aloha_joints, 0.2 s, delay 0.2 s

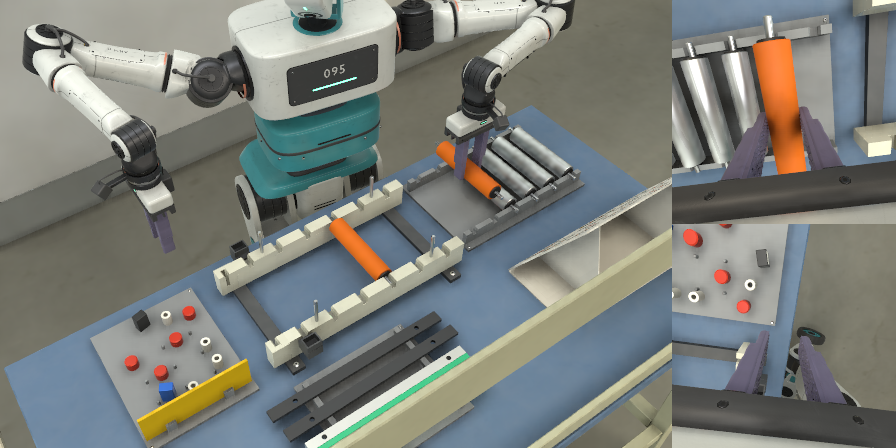R joints 44 119 -41 132 -70 81 -78, 250 -430 159, 0 0 -100, -99 -16 0, 39. L joints 102 72 -98 140 -85 89 -103, 296 260 105, 0 -1 -100, 16 -99 1, 39. Torso joints 380. Base. Camera 1283 -492 1248, -62 27 -74, 42 91 -2
[1.781, 1.261, -1.718, 2.442, -1.489, 1.551, -1.804, 0.30, 0.767, 2.074, -0.713, 2.307, -1.228, 1.418, -1.365, 0.30, 0.380, 0.000, 0.000, 0.000]

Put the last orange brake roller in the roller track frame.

[1.857, 0.998, -1.612, 2.362, -1.319, 1.580, -1.615, 0.23, 0.767, 2.075, -0.717, 2.308, -1.230, 1.415, -1.366, 0.30, 0.381, 0.000, 0.000, 0.000]
